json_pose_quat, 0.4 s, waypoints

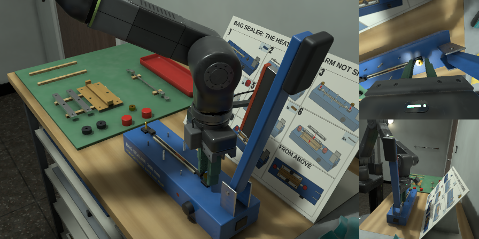R 380 542 83, 0 1 -100, 98 -18 0, 29. Base. Camera 816 198 571, -70 45 -55, 53 85 1
{"arm": {"position": [0.380, 0.542, 0.083], "rotation": [0.002, -0.770, -0.638, -0.003], "gripper": 0.029}, "base": [0.000, 0.000, 0.000]}

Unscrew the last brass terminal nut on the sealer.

{"arm": {"position": [0.380, 0.541, 0.085], "rotation": [0.001, -0.768, -0.640, 0.001], "gripper": 0.000}, "base": [0.001, 0.001, 0.000]}
